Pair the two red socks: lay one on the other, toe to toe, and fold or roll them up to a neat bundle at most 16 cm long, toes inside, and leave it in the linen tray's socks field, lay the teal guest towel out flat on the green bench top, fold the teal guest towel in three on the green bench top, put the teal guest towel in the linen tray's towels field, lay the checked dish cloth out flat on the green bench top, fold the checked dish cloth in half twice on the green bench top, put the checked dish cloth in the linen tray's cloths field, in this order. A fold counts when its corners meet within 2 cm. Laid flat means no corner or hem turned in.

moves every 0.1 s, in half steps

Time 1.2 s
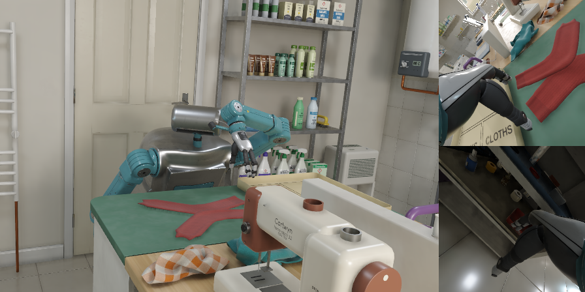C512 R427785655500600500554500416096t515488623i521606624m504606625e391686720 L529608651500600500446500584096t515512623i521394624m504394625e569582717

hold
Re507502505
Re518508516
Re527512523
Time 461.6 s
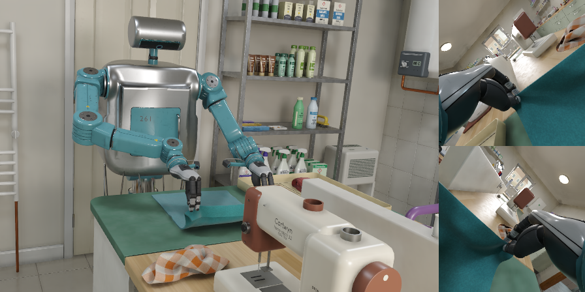C512 R492619572519589460538455419001t513533624i522548625m503549626e400573616 L547618595518590460464544582000t516463623i521446625m505448626e532602707

R519538456506498501500 L518536458505500503500
R522536460505500503500 L518536462505500503500
R518536467507500504500 L515536469505500503500
R514534476507500504500 L510534476505500503500
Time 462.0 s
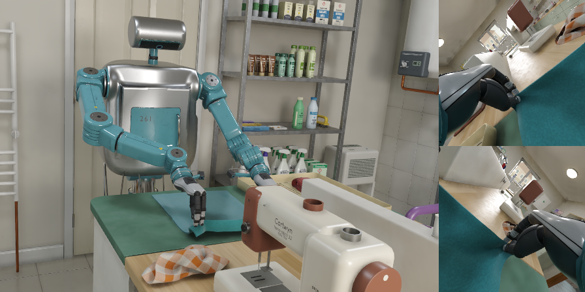C512 R496626564517592465539461417001t513533624i522548625m503549626e408573619 L550626587516592464463539584000t516463623i521446625m505448626e530598699

R507532486507500504500 L503530484507500504500
R503528495509500504500 L500526491509500504500
R501524498509500504500 L502524496511500505500
R501520498509500504500 L503520499509500504500
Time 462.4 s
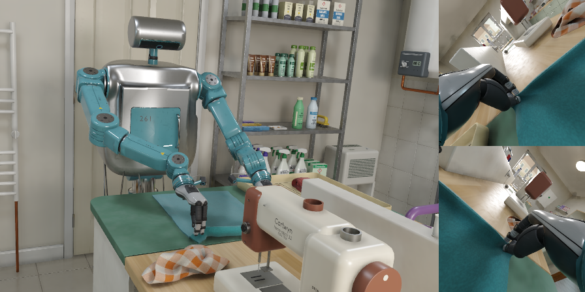C512 R497632563514594471540467414001t513533624i522548625m503549626e413574621 L551632586513595470462532587000t516463623i521446625m505448626e529596694

R500514500 L500512500505500503500
R500504500502500501500
L500500500
hold
R500502500
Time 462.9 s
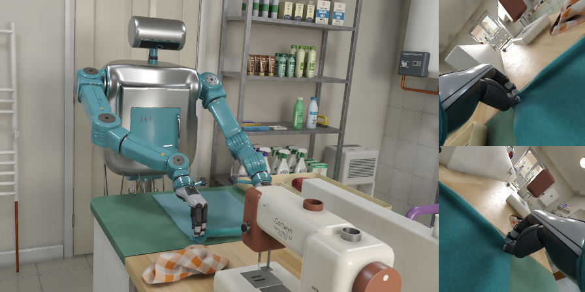C512 R497633563514595472540469414000t513533624i522548625m503549626e414574621 L551633586513595472462531587000t516463623i521446625m505448626e529595693

hold
R501502498505500503500t503514496i499494497m501499498 L501500498505498503500t501491497i499504498m500503498
R503500495513500506500t502502499i500508501m501510500 L503500495513498506500t500502500i500494500m499492500
R504500493514500507500t502493500i500517502m500521502 L502498492514500507500t500512501i500486501m500488500
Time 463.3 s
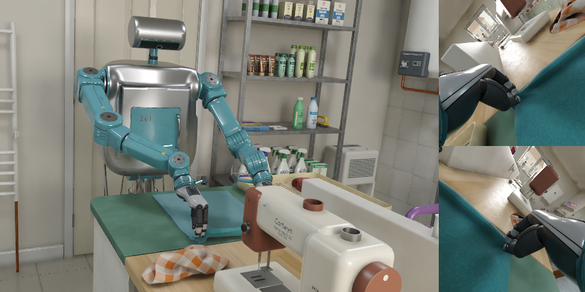C512 R497633562511597478541475412004t514534624i522552625m504554625e416573622 L551633585510597477460525588004t516463623i521443625m504445626e529594691

R503498495514498507500t502490500i499520500m500517500 L501498494514500507500t499514501i500485501m500483500
R502496496514498509500t501488501i499517500m500513500 L499498497514500507500t499512501
R502496496514500509500t501490500i500508499 L499498497514500507500i500495500
R502498496514500507500t500496500m500502500 L502498496514500507500t500502500m500498500
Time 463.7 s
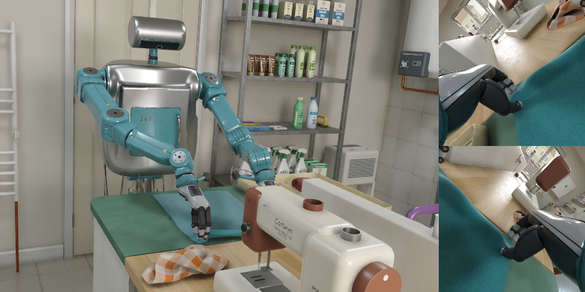C512 R497633562505599488543487411033t516522624i521570625m504570626e421570623 L551633585505599488460513591031t515476624i521430626m504430626e528588686

R502496496514500507500t499500500 L504496497515500505500
R500486500513500506500t500502500 L501488498513500506500
R499474502511500505500t500502500 L498478499511500505500
R496468500509502504500 L499470502509500504500
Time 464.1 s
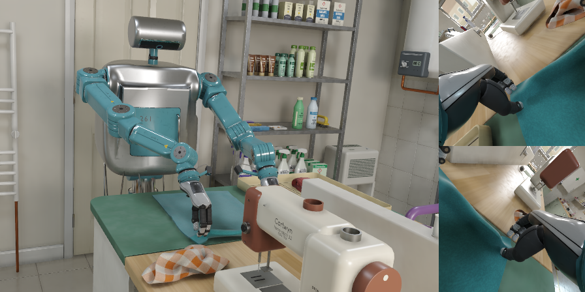C512 R497629562501600497543497410031t515523624i521570625m504570626e426567625 L550629585501600497459503591031t515476624i521430626m504430626e528583681

R496466500507502504500 L501466503509500504500
R489474514505502503500e468486471 L497474516505502503500
R478480532 L489484532
R467490550502504501500 L481490553
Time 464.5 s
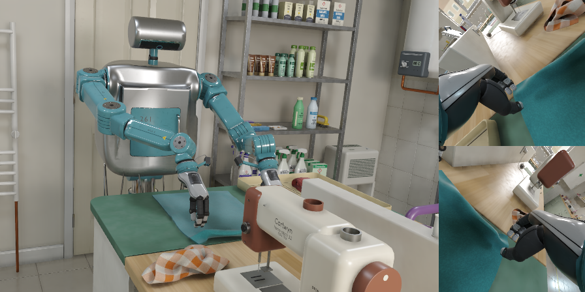C512 R493624567500600500542500409031t515524624i521570625m504570626e419564620 L549625590500600500460500592031t515476624i521430626m504430626e530584683

R460494563500504500500 L477488565500502500500e528542561
R461504561500504500500 L476498564
R466514552 L476510555502502501500
R472526544502502501500 L479524548
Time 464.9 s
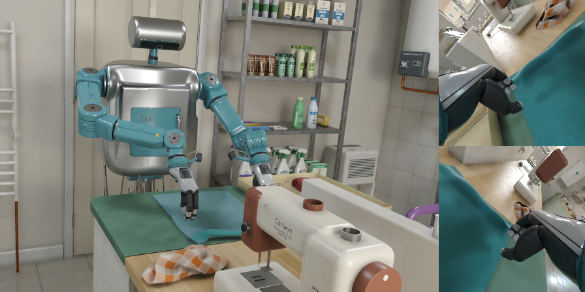C512 R486625579500600500540500408031t515524624i521570625m504570626e405566615 L544625603500600500461500592031t515476624i521430626m504430626e535592695

R475532541502502501500 L483532543
R484524528 L490526531
R495508511
R499502502
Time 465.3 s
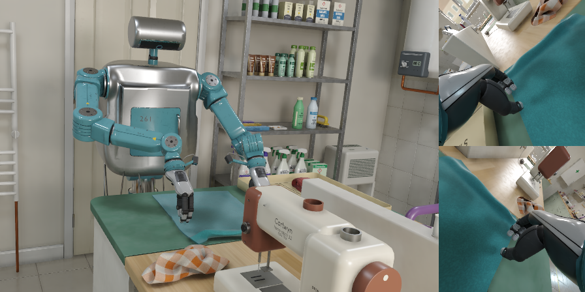C512 R483629584500600500539500408031t515524624i521570625m504570626e401569615 L542629608500600500461500592031t515476624i521430626m504430626e535597702

hold
hold
R503506504 L497506501
R505514507500502500500 L497516501
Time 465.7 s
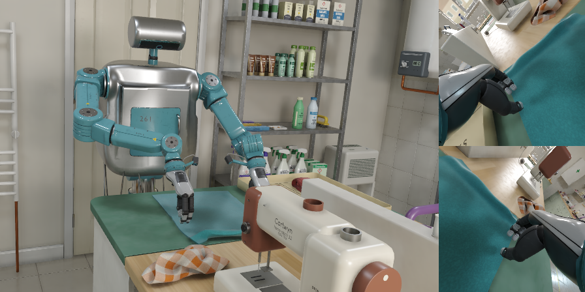C512 R484630584500600500539500408031t515524624i521570625m504570626e401570615 L542630608500600500461500592031t515476624i521430626m504430626e535597701

R507518508 L498520499
R507518508 L500516500
R505512504 L500510500
R501506503
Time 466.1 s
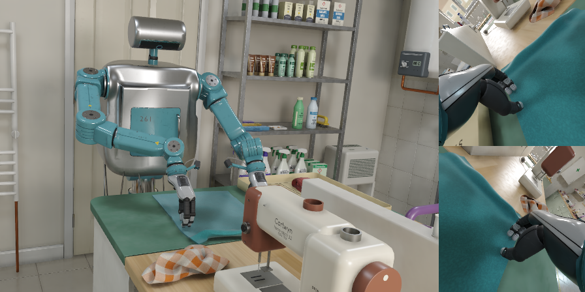C512 R485633585500600500538500407031t515524624i521570625m504570626e403572616 L542633608500600500461500592031t515476624i521430626m504430626e534598702

hold
hold
hold
R500502500 L500504500
R500506500 L500506500
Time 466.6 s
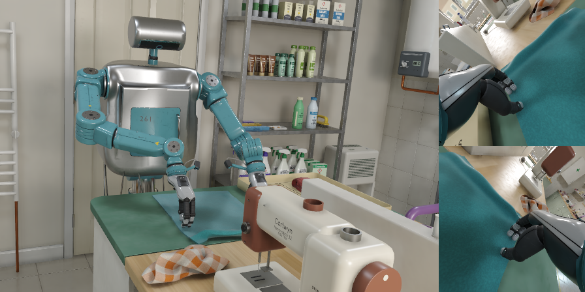C512 R485634585500600500538500407031t515524624i521570625m504570626e403572616 L542633608500600500461500592031t515476624i521430626m504430626e534598702

R500508500 L500508500
R500508500 L500508500
R500508500 L500508500
R500508500 L500508500
